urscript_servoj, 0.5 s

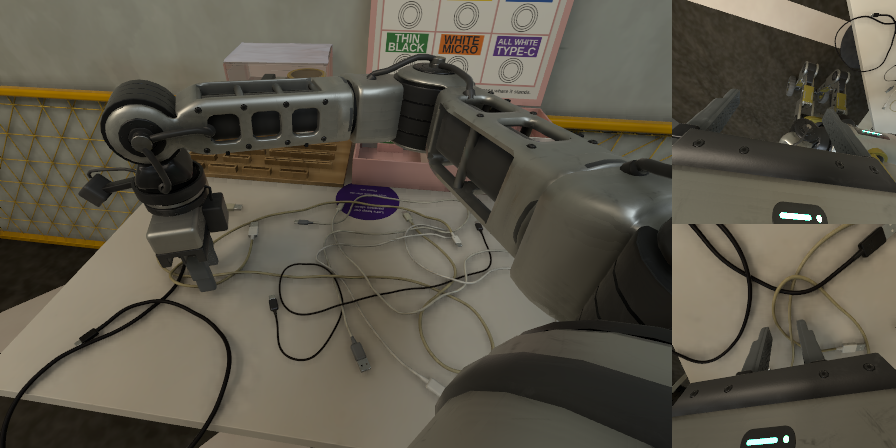R joints 85 32 -84 102 -93 94 7, 431 -100 27, 0 0 -100, 89 -46 0, 34. L joints 19 147 14 91 152 -115 14, 234 330 412, 0 0 -100, 0 -100 0, 110. Torso joints 234. Base. Head -40 42. Camera 104 -53 363, 57 -48 -67, -64 -77 0
servoj([1.4901, 0.5561, -1.4743, 1.7773, -1.6269, 1.6409, 0.1243]) # right
rq_move(176) # right
servoj([0.3340, 2.5574, 0.2515, 1.5915, 2.6548, -2.0136, 0.2473]) # left
rq_move(0) # left
set_torso([0.234])
set_base([0.000, 0.000, 0.0000])
set_head([-0.6955, 0.7328])

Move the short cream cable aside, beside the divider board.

servoj([1.4641, 0.5445, -1.4902, 1.7655, -1.6573, 1.6131, 0.1360]) # right
rq_move(255) # right
set_base([0.000, 0.000, 0.0001])
